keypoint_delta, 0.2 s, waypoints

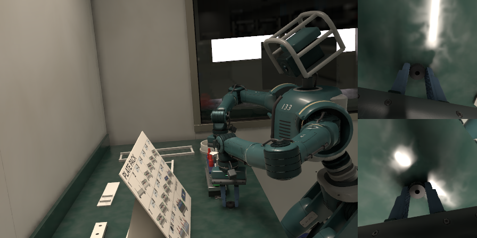R 146 567 1620, 0 100 0, 83 0 -56, 30. L 129 567 1211, 0 100 0, -98 0 22, 30. Base. Camera 1365, -2 21 98, 100 8 0

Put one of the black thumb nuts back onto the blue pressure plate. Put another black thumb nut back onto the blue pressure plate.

R500500500524499483475499517 L500500500529500494472500506 B500500500
